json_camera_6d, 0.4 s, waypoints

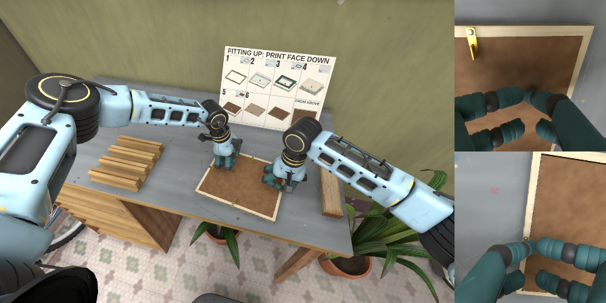R 169 108 608, -1 66 75, -97 -19 16, 0, tips 1 1 132, 19 13 105, -19 12 106, -19 -13 106. L 17 32 696, 25 59 77, 36 -80 49, 0, tips 1 -1 133, 19 -13 106, -19 -13 106, -19 13 106. Base. Head 14 49. Camera 1435, 0 -66 -75
{"right": {"position": [0.169, 0.108, 0.608], "rotation": [-0.250, 0.728, -0.638, -0.968, -0.191, 0.161], "gripper": 0.000, "thumb": [0.001, 0.001, 0.132], "index": [0.019, 0.013, 0.105], "middle": [-0.019, 0.012, 0.106], "ring": [-0.019, -0.013, 0.106]}, "left": {"position": [0.017, 0.032, 0.696], "rotation": [-0.898, -0.154, 0.412, 0.360, -0.796, 0.487], "gripper": 0.000, "thumb": [0.001, -0.001, 0.133], "index": [0.019, -0.013, 0.106], "middle": [-0.019, -0.013, 0.106], "ring": [-0.019, 0.013, 0.106]}, "base": [0.000, 0.000, 0.000], "head": [0.249, 0.849]}

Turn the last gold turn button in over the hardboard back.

{"right": {"position": [0.186, 0.107, 0.628], "rotation": [-0.251, 0.729, -0.637, -0.968, -0.189, 0.165], "gripper": 0.000, "thumb": [0.001, 0.000, 0.132], "index": [0.019, 0.013, 0.106], "middle": [-0.019, 0.012, 0.105], "ring": [-0.019, -0.012, 0.106]}, "left": {"position": [0.017, 0.035, 0.700], "rotation": [-0.898, -0.155, 0.411, 0.362, -0.793, 0.491], "gripper": 0.001, "thumb": [0.002, 0.003, 0.134], "index": [0.019, -0.012, 0.106], "middle": [-0.019, -0.013, 0.106], "ring": [-0.019, 0.013, 0.105]}, "base": [0.000, 0.000, 0.000], "head": [0.248, 0.849]}
